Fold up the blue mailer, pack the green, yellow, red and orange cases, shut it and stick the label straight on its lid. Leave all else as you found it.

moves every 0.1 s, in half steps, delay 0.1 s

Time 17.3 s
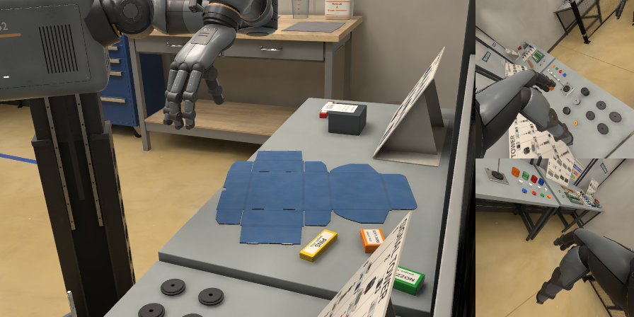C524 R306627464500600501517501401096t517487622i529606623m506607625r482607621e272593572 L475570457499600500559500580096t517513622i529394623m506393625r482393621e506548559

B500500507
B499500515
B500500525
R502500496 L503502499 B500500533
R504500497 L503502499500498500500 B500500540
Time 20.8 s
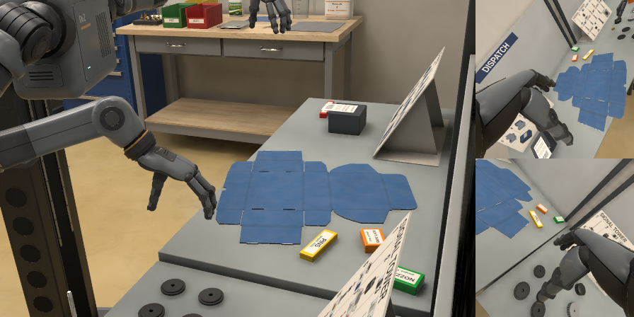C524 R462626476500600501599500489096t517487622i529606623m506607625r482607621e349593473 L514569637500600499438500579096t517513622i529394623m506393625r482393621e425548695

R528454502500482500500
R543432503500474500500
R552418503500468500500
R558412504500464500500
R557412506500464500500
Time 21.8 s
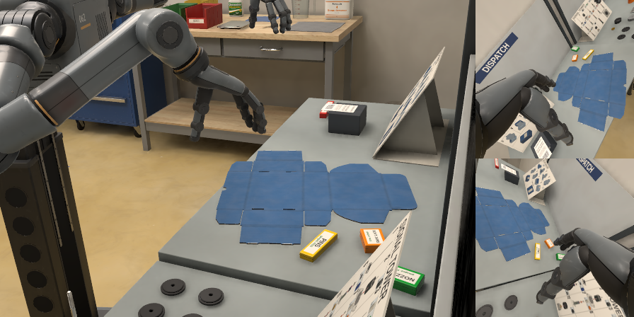C524 R487585478499600500589501545096t517487622i529606623m506607625r482607621e386579450 L514569637500600499438501579096t517513622i529394623m506393625r482393621e425548695

R545428504500472500500
R535442506501478498500
R524458505501486498500
R511478501501492498500
R503494499
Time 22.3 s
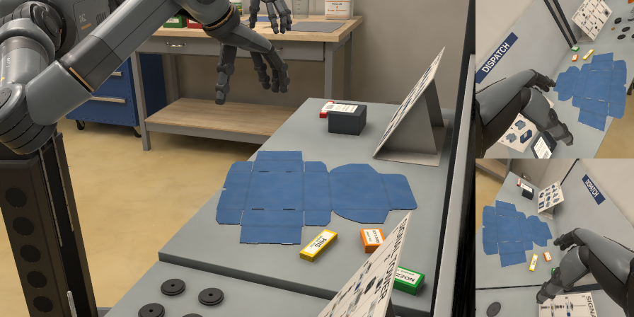C524 R497570479499600500578501563096t517487622i529606623m506607625r482607621e405568448 L514569637500600499438500579096t517513622i529394623m506393625r482393621e425548695

R500500500500500500500
hold
R500500500
R500502500
R500508500e501512503 L500508500e500508500
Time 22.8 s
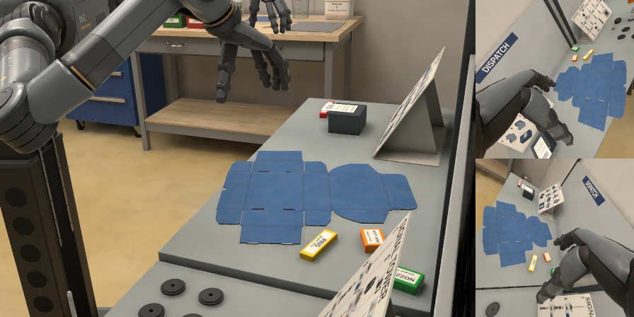C524 R497570479499600500578501563096t517487622i529606623m506607625r482607621e406567448 L514569637500600499438500579096t517513622i529394623m506393625r482393621e425548695

R500522500e502526501 L500522500e500522500
R500538500e500540500 L500538500e500538500
R500548500e497546501 L500548500e497546501
R500550500e496544500 L500550500e497544501
R500546500e497544501 L500548500e497542501
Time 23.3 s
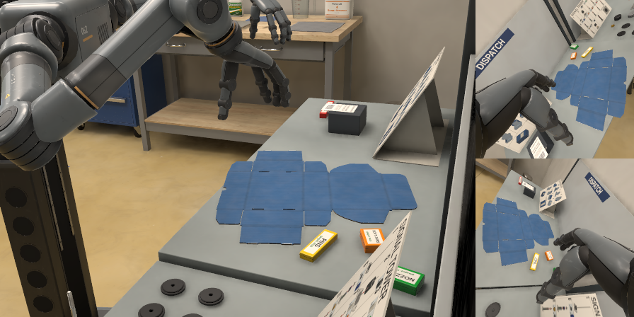C524 R497579479499600500578500563096t517487622i529606623m506607625r482607621e406575448 L514578637500600499438501579096t517513622i529394623m506393625r482393621e425555695

R498538499e500540500 L499538502e500538500
R500538500e498540499 L500538500e500540500
R500540500e500540500 L500538500e500542500
R500538500e500538500 L500538500e500540500
R500534500e500536500 L500536500e500536500
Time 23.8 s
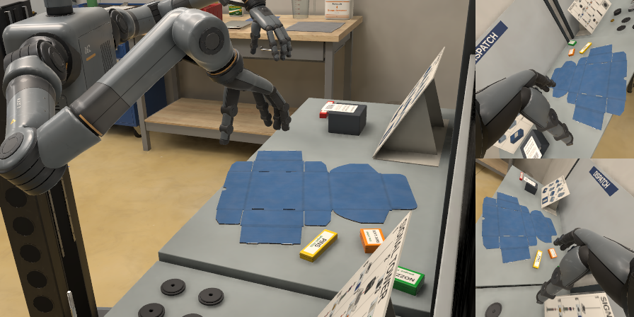C524 R497590479499600500578501563096t517487622i529606623m506607625r482607621e405587448 L514590637500600499438501579096t517513622i529394623m506393625r482393621e424567695

R500526500e503532499 L498528499e500532500
R500512500e505520498 Le503520499
hold
hold
hold
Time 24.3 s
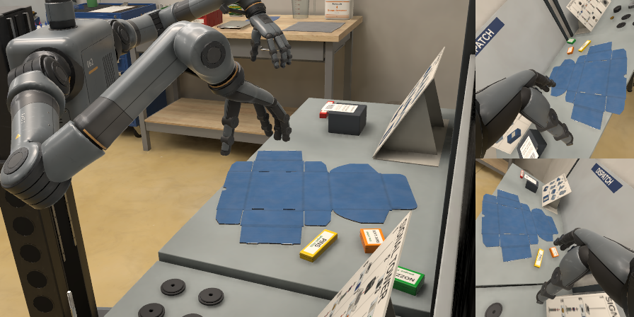C524 R497595479499600500578501563096t517487622i529606623m506607625r482607621e406593448 L514594637500600499438500579096t517513622i529394623m506393625r482393621e425574695

L500502500
hold
R500502500 Lm500505500r500501500
Lm500529496r502518501
Lm500553478r504547491
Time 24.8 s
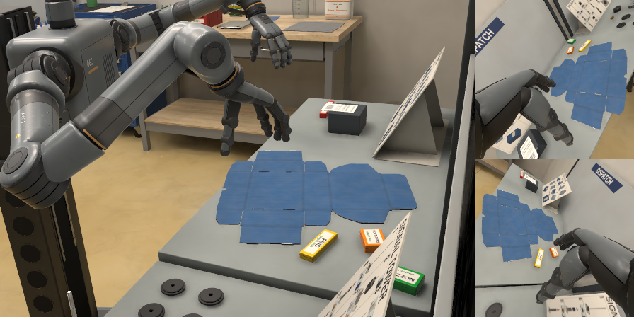C524 R497595479499600500578501563096t517487622i529606623m506607625r482607621e406593448 L514594637500600499438500579096t517513622i529394623m506397625r482394621e425573695

Li500501500m500553461r505562462
Lm500532457r503545447
Lm500511472
Lm500501489
Lm500501496r500500494
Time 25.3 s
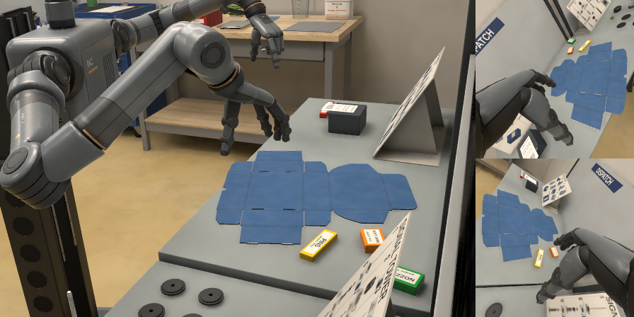C524 R497595479499600500578501563096t517487622i529606623m506607625r482607621e406593448 L514594637500600499438501579071t517513622i529395624m506456577r487460570e425573695

hold
Rm500495500r500499500
Rm500471496r502482501
Rm500447478r504452490
Ri500499500m500447461r505438462
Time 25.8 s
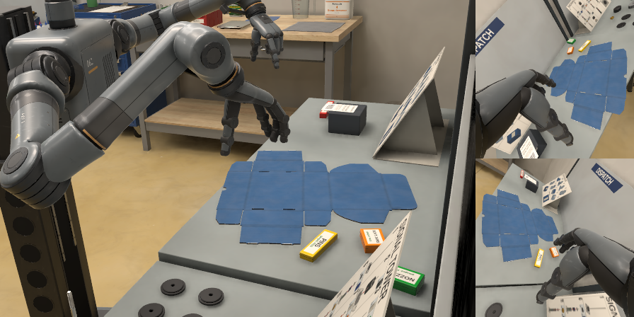C524 R497595479499600500578501563093t517487622i529606623m506588623r483595622e406593448 L514594637500600499438500579071t517513622i529395624m506457575r487460567e425573695

Rm500468457r503456451
Rm500489472r501482462
Rm500499489r500497480
Rm500499496r500500492
R501502503t500502501i499494502r500500495 L501502498t500498501i499506502
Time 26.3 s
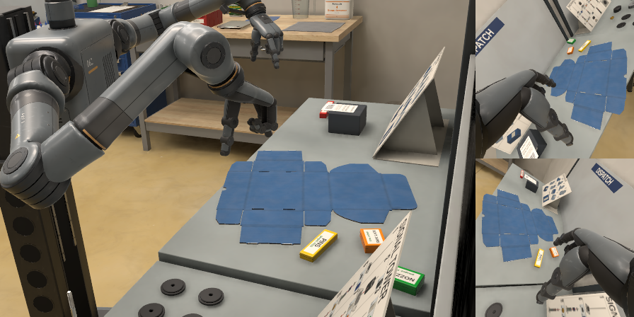C524 R497595479499600500578501563071t517487622i529605624m506545576r487540570e406593448 L514594637500600499438500579071t517513622i529395624m506457575r487460567e425574695

R509516513503496499500t500507502i499487502 L506518487500498500500t500493502i499513502
R521534526506490496500t500511502i499484499 L516538472500496500500t500489502i499516499
R534556539510482494500t500511501i499489497 L527560453500492500500t500490501i499511497
R544570550511478492500t500511498i499491490 L536576440500490500500t500489498i500509490
R548578557511476492500t500510493i500496493 L537582433498490499500t500490493i499511485
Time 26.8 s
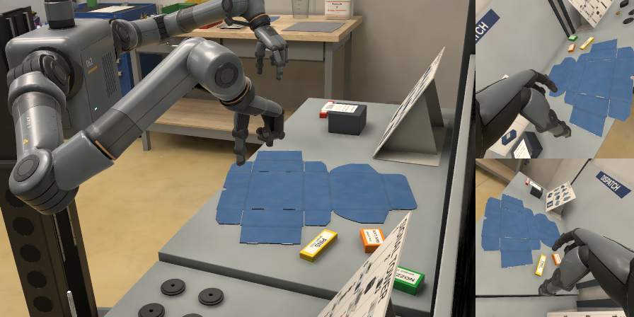C524 R503604486502600505571495570050t517499624i527587623m506543575r487540566e408597450 L518604629499600499435500576050t517501624i527413623m506457575r487460567e428577693

R548580557513476491500t500509491i500497495 L535584432499490497500t500489488i499511488
R548580557513476491500t500510499i499493498m500500499r500500499 L532584433501490498500t500488486i499510494
R546580556512476490500t500498501i500499499m500501500r500500501 L532584433499490497500t500489490i500503499
R546580556512476490500t500500497i500501500r500500501 L536584435499490497500t500494497
R548580557513476491500t501508497i500494499m500500499r500500499 L536586435501488498500t500496500i499507498m500500499r500500499
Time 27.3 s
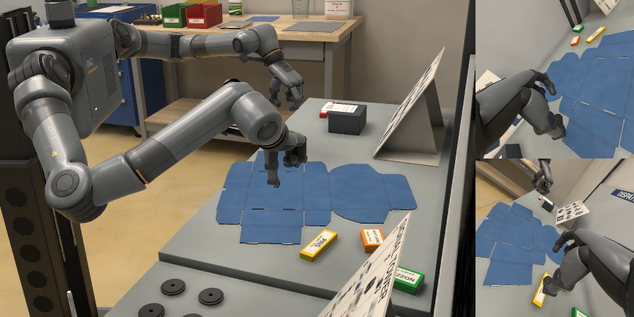C524 R516626502507598518552481583036t517510619i527580616m506544574r487540567e418608460 L528627611499600499428500570025t517483609i526427609m506457575r487460567e440591684

R548578557513476491500t500499497i500502499m500499500r500501500 L535586432499488497500t500499499i500502500m500499500r500500501
R548576557512478490500t500501500i500498499 L535586432499490497500t500497498i500503499r500500501
R548576557511480492500t499496498i500505500m500500501r500500501 L537586433499490497500t501489496i500507497m500500498r500500498
R546578556510482494500 L536584435499492497500t500499499i500499500m500501500r500500499
R542576551505488494500 L530582443500494500500t500501500m500500501
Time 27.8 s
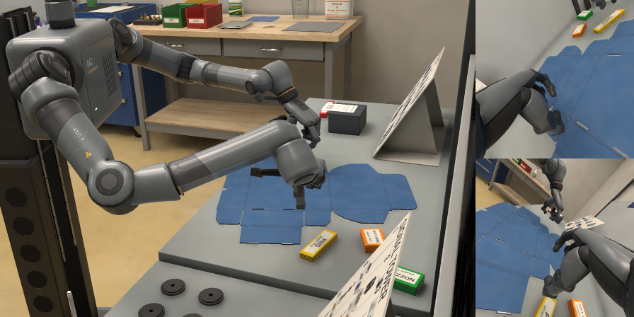C524 R530647518509595531531468589034t517511615i527581615m506543575r487541567e431614475 L538651592500600499422501562014t518475606i526434607m506456574r487460566e450605668

R535570543t500499499 L524576454r500500501
R522556528 L516564472
R511542514 L508550488
R504530506 L502536496
R501520503 L500528500
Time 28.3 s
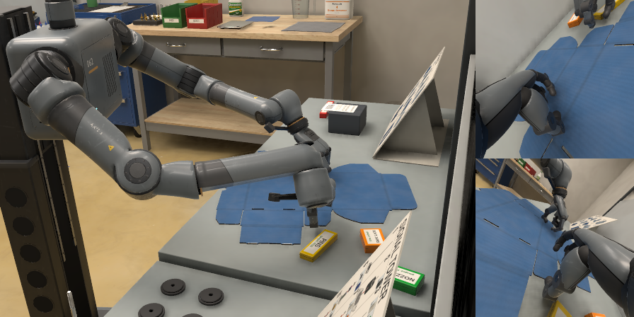C524 R537664527510594533527466590036t517510614i527582615m506544575r487540567e441614487 L543668584499600499421500561020t517479607i526429609m506456575r487460566e454613655

R500512500 L500520500
R500506500 L499518502
L499518502t500500501i500499501
L499518502
R503504499 Li500499502
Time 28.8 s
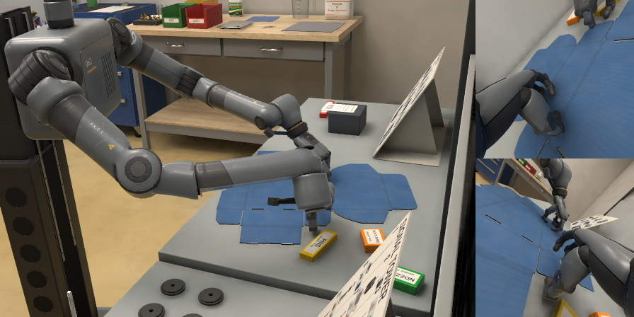C524 R536666527510594532527466590036t517510614i527582615m506544575r487540567e442614489 L543670583501600499421501561019t517479607i526430608m506456575r487460566e453614654

R502504496 Lt500500502
Li500498502
hold
L499520502
hold
Li500497502
Lt499500502
R506502501
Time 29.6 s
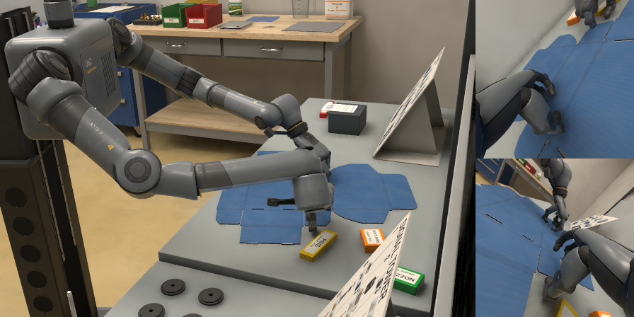C524 R536666527510594532527466590037t517510614i527582615m506544575r487540567e442614488 L543670583501600499421501561019t517478607i526430608m506456575r487460566e453614654

R506504501
R506504501
R504504500 Li500496503
hold
Lt499500503
R504506500
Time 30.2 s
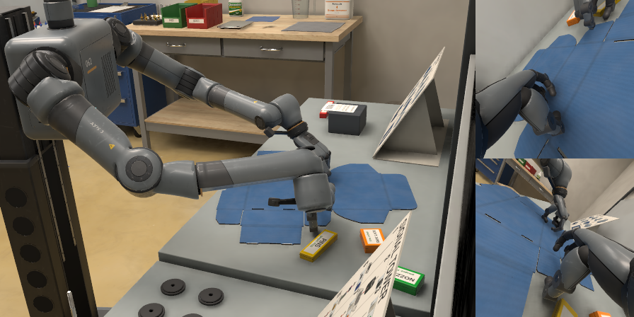C524 R537666527510594532527466590037t517510614i527582615m506544575r487540567e442614489 L543670583501600498421501561019t517478607i526430609m506456575r487460566e454614654

R504510502501500503500 Lt500500502
R504510502 Lt500500502i501495502
R502508501
R502508501
hold
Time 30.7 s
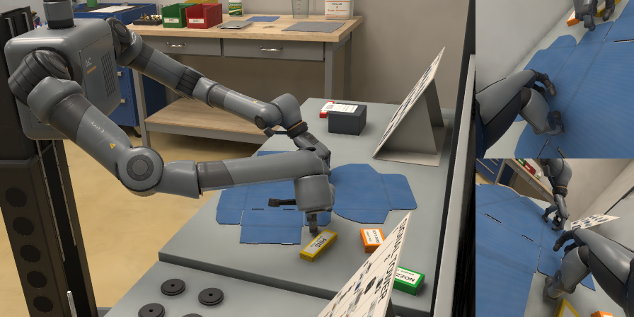C524 R537667527509594533527466590036t517511613i527582615m506544575r487540567e443613490 L543670583501600498421502561019t517478608i526429609m506456575r487460566e454614654

Rt501499501 Lt500501502
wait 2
R505508509t501498501 L499524502
R506508519 L499526502
R507508521
R506508519
hold
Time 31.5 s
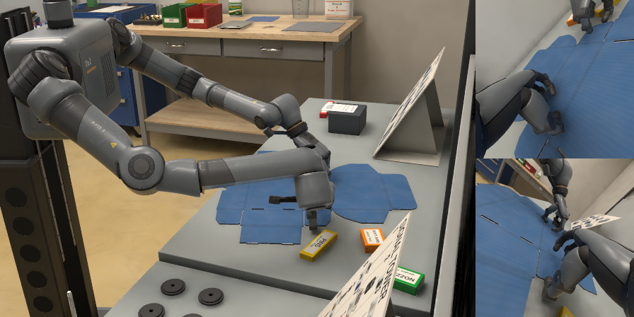C524 R537666530509594532528467590038t518509614i527582615m506544575r487540567e443613491 L543670583501600498421502561019t517478608i526429609m506456575r487460566e453614654

R504510511t500501501 L501526503
R504504511 Lt501501502
R504498511t500502501
R506490510t500503500 L498526504
R506484512t501504499 Lt501501502i500495502
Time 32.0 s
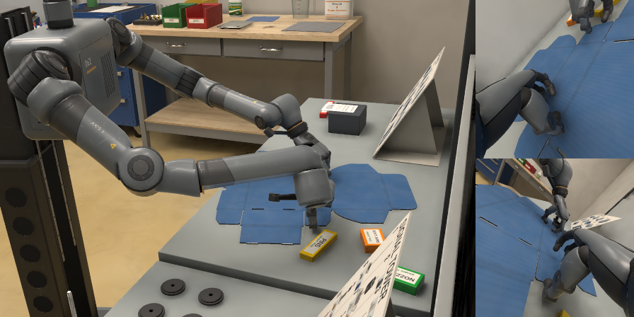C524 R537665531509594532528467590040t517506615i527582615m506544575r487540567e443614491 L543670583501600498421502561020t517478607i526429609m506456575r487460566e454614654

R506478512t501505498
R505478513t501506498
R505478518t501507498
R506480521
R507484523t501507498
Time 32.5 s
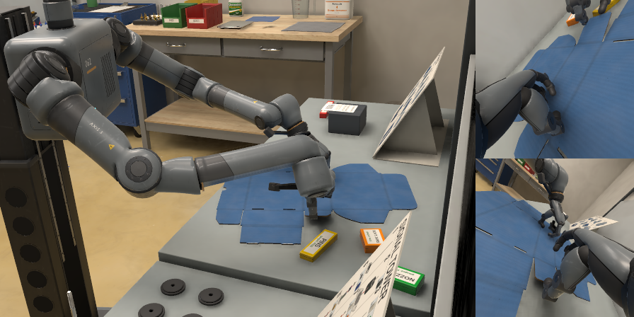C524 R537659531509594532528467590039t517508615i527582615m506544575r487540567e442614489 L543670583501600499421502561019t517478607i526429609m506456575r487460566e453614654

R507486526
R507488528t501506498
R507490526t501506498
R506494512
R503498493t500503500
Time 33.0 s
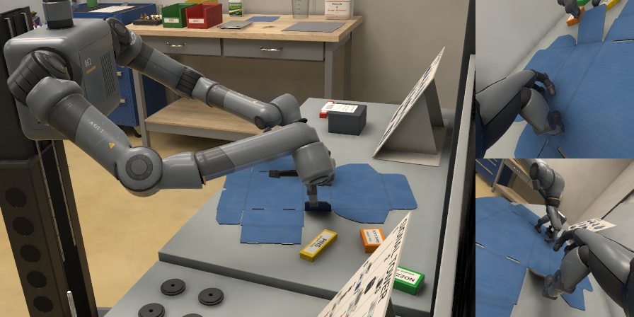C524 R538653535509594532528467590034t518512612i527582615m506544575r487540567e443613489 L543670583501600498421502561019t517478607i526428609m506456575r487460566e453614654

R500516469 Lt501503503i500496503
R498536454t499498501 L499526502
R499552462t499496501 Li500497503
R502558479
R504546497t500497501
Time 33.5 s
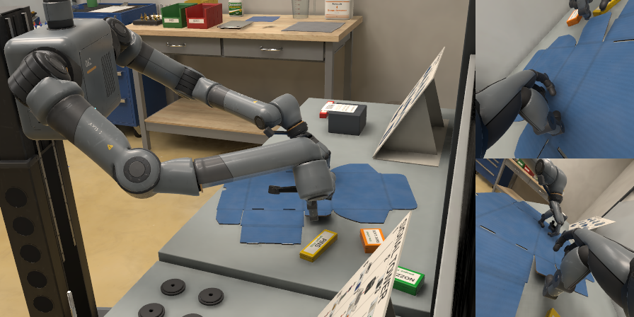C524 R537661528509594533527466590035t517512613i527582615m506544575r487540567e442613488 L543670583501600498421502561019t517478608i526429609m506456575r487460566e453614654

R506530516
R508516533
R510504543
R511490537
R508478524e500496496
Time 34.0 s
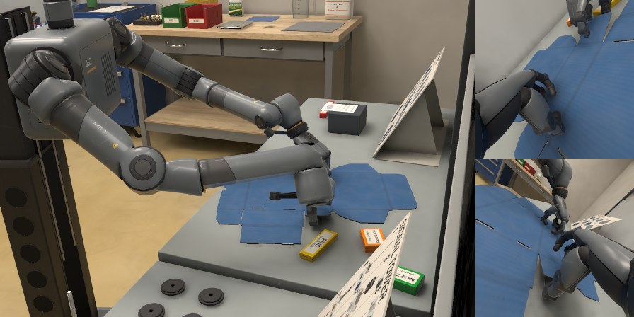C524 R538665534509594533527466590037t517510614i527582615m506544575r487540567e443614492 L543670583501600498421502561020t517479608i526429609m506456575r487460566e453614654

R507470523
R508468529
R509470537t500501500 Lt502502502
R511476545 L498526504
R511488550
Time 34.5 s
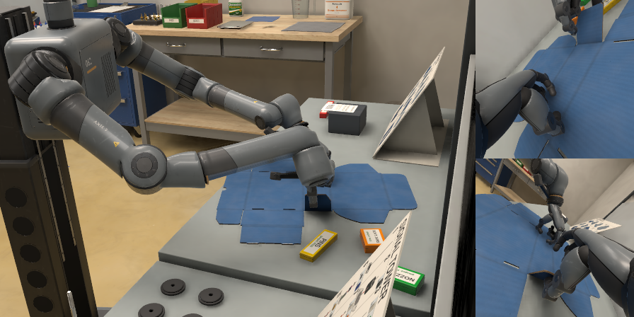C524 R539657543509594533528466590038t517509614i527582615m506544575r487540567e444614492 L543670583501600498421502561020t517479608i526429609m506456575r487460566e454614654

R510498554 Li501495502
R510508552
R511518550
R510528543t500501499 L498526504
R508532535 Lt501501502
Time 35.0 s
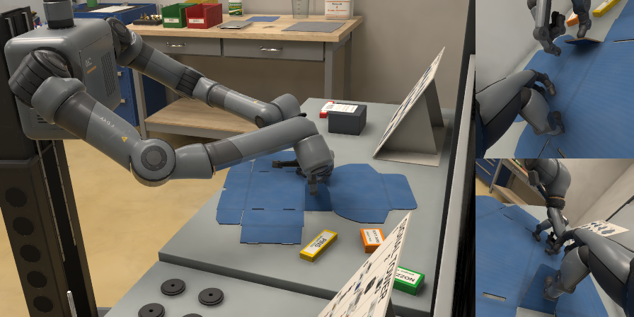C524 R541658556509594533527466590037t517510614i527582615m506544575r487540567e447613499 L543670583501600498421502561020t517479607i526429609m506456575r487460566e454614654

R507534526t500501500
R507532517 Li500495502
R506526512
R504520506
hold
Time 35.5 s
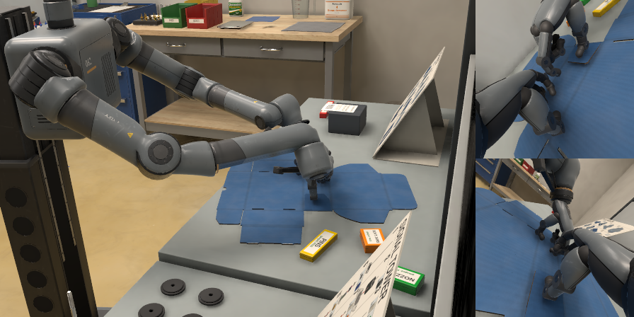C524 R542664562509594533528466590036t517511613i527582615m506544575r487540567e449612505 L543670583501600498421502561020t517478607i526429609m506456575r487460566e454614654

R504510502 Li500495503
R503492495t501499501
R502472483
R500460467
R499462453 Li500496503
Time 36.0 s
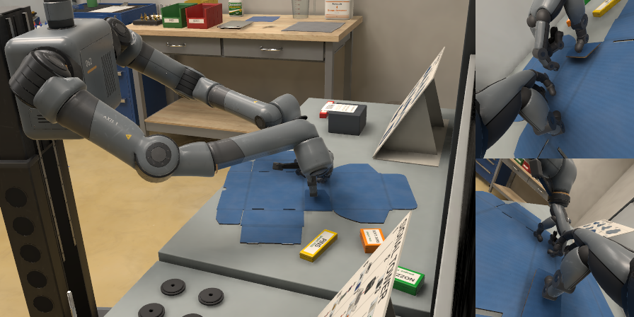C524 R541659560509594532527466590036t517510614i527582615m506544575r487540567e448613503 L543670583501600498421502561020t517478607i526429609m506456575r487460566e453614654

R498468445 L499526502
R497472447
R499458457
R501444470e498484468
R502462483
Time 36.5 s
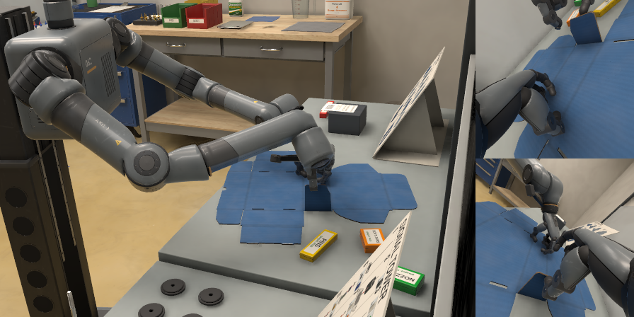C524 R540648547510594533527466590036t518510614i527582615m506544575r487540567e445613493 L543670583501600498421502561020t517479607i526429609m506456575r487460566e453614654

hold
R504502500
Lt501500502
hold
R504500500499504502500t500504495i500496495 L498522504t501505502i501490503
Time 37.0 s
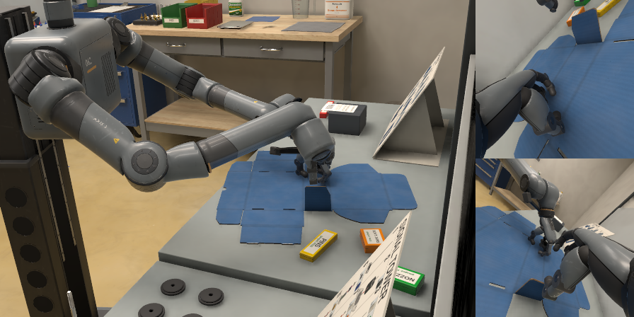C524 R539644545509594533527466590036t518510614i527582615m506544575r487540567e445611491 L543670583501600498421502561020t517479607i526429609m506456575r487460566e454614654

R505488507496514505500t500509494i500491494 L499512506t501513506i501482506
R505478513491524509500t500503499i500499500 L498498513500504500500t502516508i502479508
R500478522488536512500t500508498i499493498m500500498r500500498 L500486527494518495500t501516506i502479507
R499494530486544511500t500500498i500499498m500501500r500500499 L503480539486534491500t500512504i501486504
R499526529485548513500t500501497m500500501 L507476550483542489500t499508502i500503500
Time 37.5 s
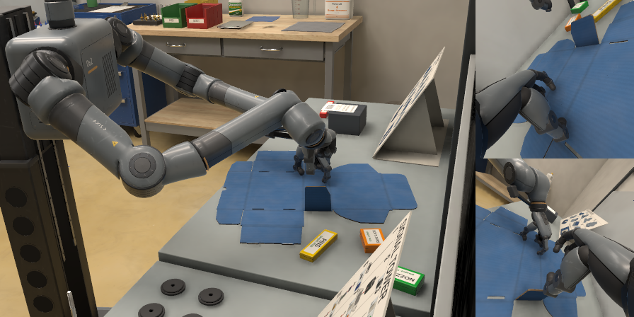C524 R540640548509597524549475583024t518518609i526575611m506544574r487540566e443612488 L543667586503600495427506569046t519494615i528407617m506456575r487460566e453612657

R501552521485548513500t500501499i500498499m500500501r500500501 L511476554481544489500t498498500i499511499
R500566513485548513500t500506499i499493498m500500499r500500499 L513482555479544488500t498493498i499511498
R500568509485548513500t499500500i500499500m500500499r500500501 L514484553479544488500i500506498
R500568509485548513500t500501500i500499500 L514488553479546488500
R501566507486542511500t500508498i499492498m500500498r500500499 L513492551481542489500
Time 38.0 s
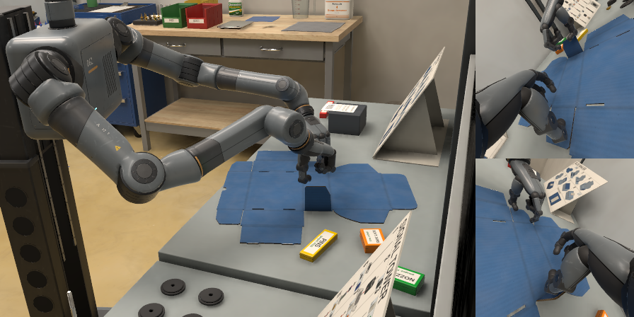C524 R540655552503600507583494555020t517521607i526571608m506544574r487540566e440619494 L546662600508597475462526589038t517491614i527417615m506456575r487460566e453606664

R499562506490528506500t500501500i500500501m500500501r500500501 L510498545486528493500t500499500
R498556504495512502500i500502501r500500501 L507506537493512497500
R498542499497504501500r500500501 L504512524498504499500
R498532499 L500516509
R500526500 L501516503
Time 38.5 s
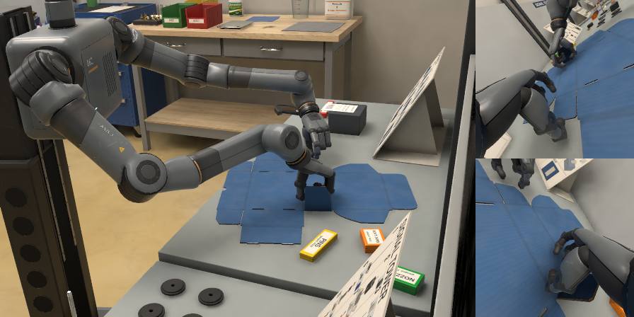C524 R540669553499600501592501540019t517522607i526571609m506544575r487540567e439622501 L548663610508593465480536591037t517490614i527417615m506456575r487460566e458605657

R500524500 L499514502
R498522499 L500510500
R498526499t500500501 L502508501
L504506502
R498526499i500501502
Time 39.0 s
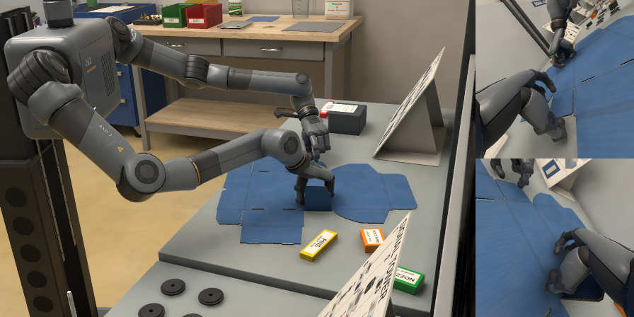C524 R540671553500600501592500540019t517522606i526570608m506544575r487540567e438623502 L548666610508594466480535591037t517490614i527417615m506456575r487460566e459606655

Rt500500502
Lt500501500
Ri500502502
Rt500500503i500502503
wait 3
R498528499t501500503 Lt500502500
Ri500503503 L506506501
L508508502
Rt501499503i500504503 L507508499
hold
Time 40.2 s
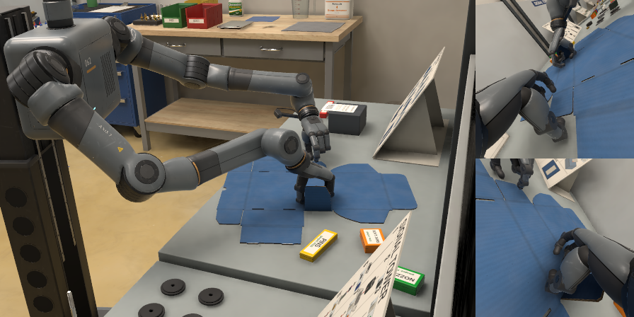C524 R540671553500600501592499540019t517522607i526570609m506544575r487540567e439623502 L548666610508594466480535591037t518490613i527417615m506456575r487460566e459605654

hold
L504508491
L503510479t499501501
Ri500505502 L502510477t499501501
L502510481
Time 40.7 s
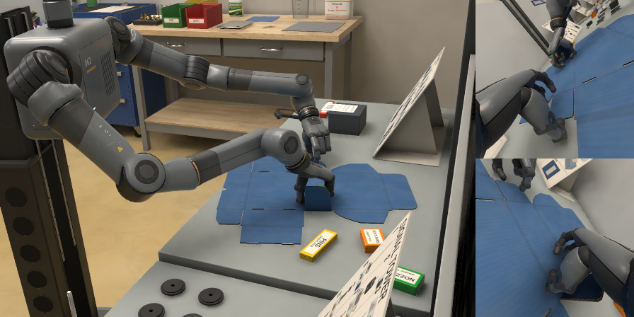C524 R540671553500600501592499540019t517522608i526570609m506544575r487540567e439623502 L548666607508594466480535592037t517490613i527417615m506456575r487460566e459606654

L503510488
R498528499 L503510488
L504506491t501499501
R500528500t501498503 L504500491
L503492490t501497500
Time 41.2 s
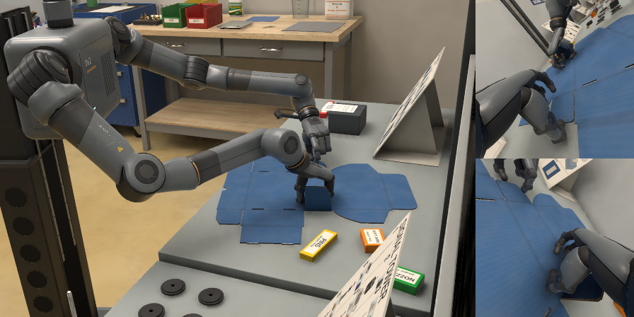C524 R540671553500600501592500540019t517522607i526571609m506544575r487540567e439623502 L548665606508594467480534592040t516493614i527417615m506456575r487460566e459606655

L503484490
L503478488t502495499
Rt502498503 L503478484t503495499
R499528497 L504480482
Ri501505503 L502480481t503494498e500492509
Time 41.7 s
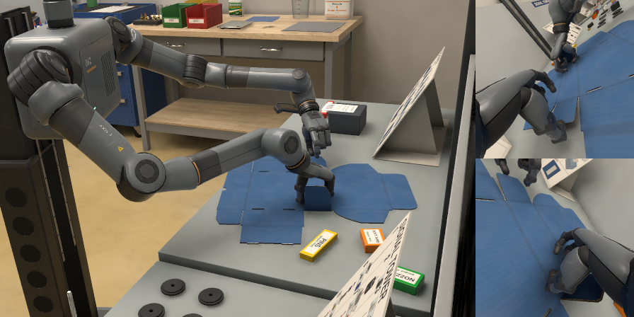C524 R540671553500600501592500540019t517522608i526571609m506544575r487540567e439623502 L548660606508594467480534592040t516493615i527417615m506456575r487460566e458606657

L502482477t503494498e500492509
L503484475t503494498
L502486472
L501490474t503495498
L503492493t502497499
